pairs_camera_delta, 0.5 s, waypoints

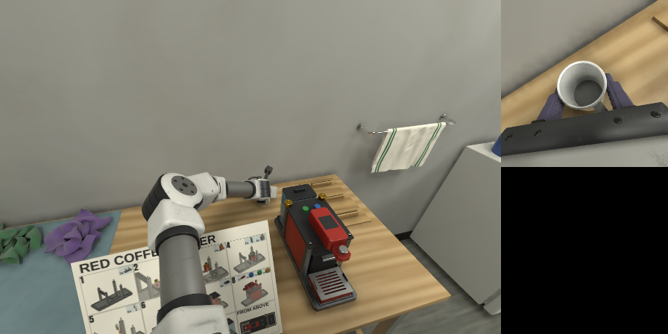R 56 110 961, 11 15 98, 99 8 -12, 59. Base. Camera 680, 0 -82 -57

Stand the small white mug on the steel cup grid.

position x=+0 y=-33 z=-23 rotation rx=+0.1 ry=-0.3 rz=+0.5 grip=-9
